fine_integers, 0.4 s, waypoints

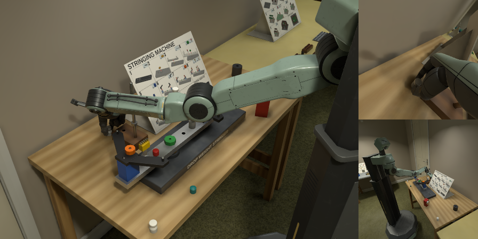R 475 637 27, 9 15 -98, 84 -54 0, 10, tips 20 35 148, 21 75 150, 8 53 89, -14 48 80. Base. Camera -672 580 895, 79 -16 -59, -19 -98 1
47469,63718,2678,-26756,-14615,-2345,1001,1963,3458,14839,2103,7476,15011,795,5264,8936,-1372,4828,7951,0,0,0

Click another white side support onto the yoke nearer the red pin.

47467,63720,2673,-26725,-14791,-2289,0,2062,5242,14374,2390,5646,14457,794,5268,8541,-1372,4828,7651,15,-1,15
